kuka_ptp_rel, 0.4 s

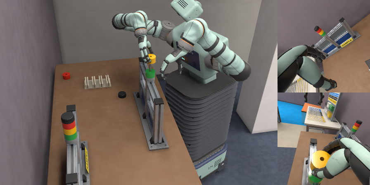R joints 113 49 -54 102 122 -79 83, 457 64 387, -29 40 -87, 82 57 -1, 42, tips 12 12 104, 17 67 105, 3 67 105. L joints 114 80 -49 82 130 -123 63, 557 332 464, 1 6 -100, -99 14 0, 59, tips 10 -4 104, 18 -76 105, 4 -75 105. Torso joints 149. Base. Camera 1294 1134 1142, -47 -66 -58, -81 58 0

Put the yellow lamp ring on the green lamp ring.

R: PTP_REL {A1 -2.81, A2 0.20, A3 -0.63, A4 2.78, A5 -3.49, A6 2.25, A7 0.29}
R: GRIP(27.9)
L: PTP_REL {A1 0.02, A2 -0.07, A3 -0.01, A4 -0.07, A5 -0.04, A6 -0.01, A7 -0.01}
L: GRIP(59.0)
